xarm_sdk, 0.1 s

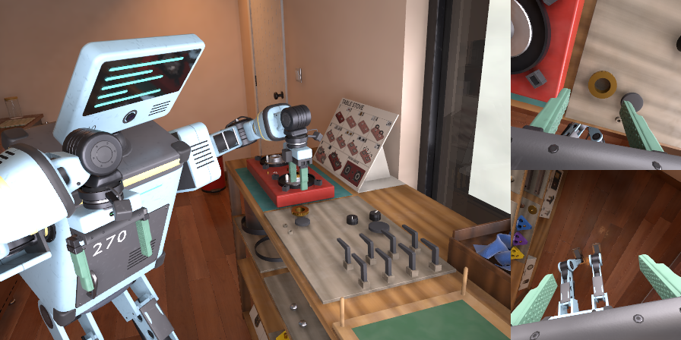R 352 -175 1110, 0 0 -100, 0 -100 0, 110. L 300 505 1012, 0 0 -100, 84 -55 0, 67. Base. Camera 929 -491 1479, -59 74 -33, 79 60 -8
right.set_servo_cartesian([351.9, -175.1, 1109.9, 180.0, 0.0, 0.0])
right.set_gripper_position(850)
left.set_servo_cartesian([300.4, 505.2, 1012.4, -179.7, -0.1, 56.6])
left.set_gripper_position(519)
base.move(0.0, 0.0, 0.0)

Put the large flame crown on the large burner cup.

right.set_servo_cartesian([351.6, -175.1, 1109.8, 180.0, 0.0, 0.0])
left.set_servo_cartesian([307.8, 495.0, 979.1, -180.0, 0.0, 56.6])
